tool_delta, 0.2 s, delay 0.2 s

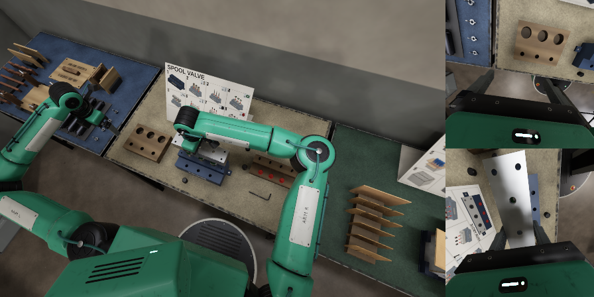R -141 744 325, 1 100 0, -40 0 -92, 54. L -532 711 411, 0 100 0, 91 0 -40, 110. Base. Camera 942, -6 92 39, 100 7 0

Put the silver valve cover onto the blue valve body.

R490501535500499501490 L500501499 B500500500
